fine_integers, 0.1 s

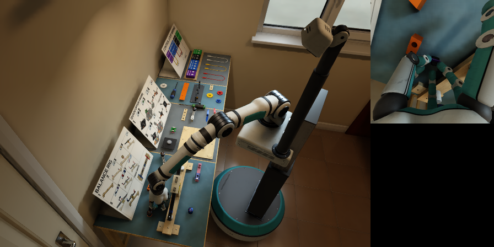R 397 620 27, 0 0 -100, -100 -9 0, 25, tips 0 -17 147, 111 -36 130, 12 14 148, -16 22 146, -25 -8 146. Base. Camera -18 1058 1378, 33 -56 -76, -86 -52 1
39681,61983,2652,23136,-21198,0,2520,0,-1654,14676,11065,-3634,12981,1235,1399,14841,-1551,2160,14615,-2531,-801,14621,0,0,0

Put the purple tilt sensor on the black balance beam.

39563,62392,3708,23138,-21194,5,2074,0,-1330,14639,11151,-3669,12893,1135,999,14741,-1566,2165,14611,-2557,-801,14626,-1,-1,1
